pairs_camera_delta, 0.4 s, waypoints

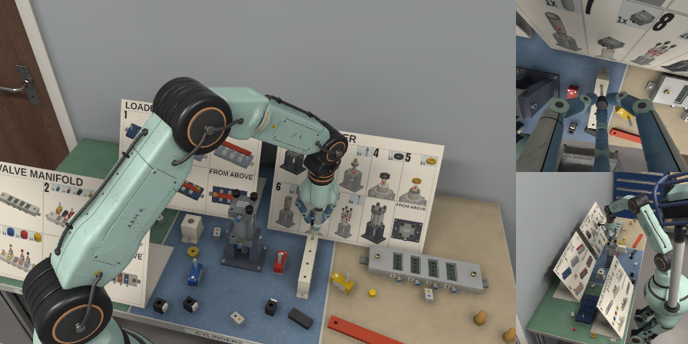R 143 124 1140, 0 74 67, 84 36 -40, 16, tips 0 -16 147, 14 8 147, -13 7 147. Base. Camera 979, 0 -74 -67

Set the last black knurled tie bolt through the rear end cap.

position x=+0 y=-12 z=-11 grip=-16 thumb thumb_x=+0 thumb_y=+11 thumb_z=-5 index index_x=-14 index_y=-7 index_z=-8 middle middle_x=+14 middle_y=-8 middle_z=-8 | base forward=+0 left=+0 turn_left=+0.0
